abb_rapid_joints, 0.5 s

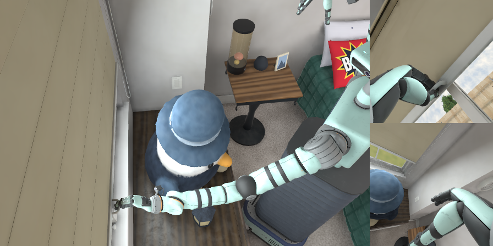R joints 164 36 -92 57 -106 134 -172, 282 22 1633, 0 0 -100, 100 0 0, 81, tips 13 -10 103, 18 89 104, 3 89 105. L joints 33 44 48 45 -5 13 1, 494 821 1205, 60 74 -30, -19 -23 -95, 0, tips 14 -40 102, 18 -47 105, 7 -46 104. Torso joints 388. Camera 86 952 2185, 37 -46 -80, -78 -62 0
T_ROB_R: MoveAbsJ [164.2,36.2,-91.5,57.3,-105.6,134.3,-172.1], vmax, fine, tool0;
T_ROB_R: g_MoveTo 80.6;
T_ROB_R: Set_thumb [12.6,-10.2,103.3];
T_ROB_R: Set_index [17.8,89.0,104.3];
T_ROB_R: Set_middle [3.4,89.4,105.3];
T_ROB_L: MoveAbsJ [32.8,43.5,48.3,45.2,-4.9,13.0,1.0], vmax, fine, tool0;
T_ROB_L: g_MoveTo 0.0;
T_ROB_L: Set_thumb [13.6,-39.7,102.0];
T_ROB_L: Set_index [18.2,-46.7,105.2];
T_ROB_L: Set_middle [6.7,-46.5,104.2];
Set_torso [387.8];

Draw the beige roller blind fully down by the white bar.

T_ROB_R: MoveAbsJ [164.3,36.6,-91.4,57.8,-105.6,134.4,-171.9], vmax, fine, tool0;
T_ROB_L: MoveAbsJ [32.2,42.8,48.6,37.8,-6.7,22.4,-2.2], vmax, fine, tool0;
T_ROB_L: Set_thumb [17.8,-68.6,82.1];
T_ROB_L: Set_index [15.1,-20.0,89.2];
T_ROB_L: Set_middle [4.4,-34.6,97.6];
